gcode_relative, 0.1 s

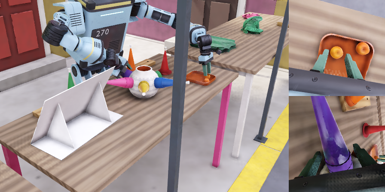R 344 -71 98, -17 67 -72, -3 73 69, 80. L 589 401 49, 19 4 -98, 17 -99 -1, 42. Base. Camera 1599 -1102 797, -65 61 -46, 68 73 0

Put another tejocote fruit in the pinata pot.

T1 G91 G1 X0.3 Y-7.4 Z8.0
T2 G91 G1 X0.4 Y0.0 Z-6.8
